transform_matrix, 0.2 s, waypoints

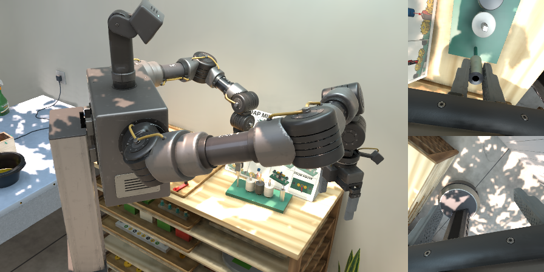R 533 -353 373, 0 0 -100, 0 -100 0, 110. L 516 241 120, 0 0 -100, -72 -70 0, 19. Base. Camera -66 -1075 1029, 27 84 -47, 95 -30 2
right matrix: 1.000 0.000 -0.001 0.533 0.000 -1.000 0.001 -0.353 -0.001 -0.001 -1.000 0.373; gripper: 0.110
left matrix: 0.699 -0.715 -0.001 0.516 -0.715 -0.699 0.000 0.241 -0.001 0.001 -1.000 0.120; gripper: 0.019
base: 0.000 0.000 0.000

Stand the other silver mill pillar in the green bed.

right matrix: 1.000 0.000 -0.001 0.533 0.000 -1.000 0.001 -0.354 -0.001 -0.001 -1.000 0.373
left matrix: 0.699 -0.715 -0.001 0.515 -0.715 -0.699 0.002 0.241 -0.002 0.000 -1.000 0.117; gripper: 0.009
base: 0.000 0.000 0.001
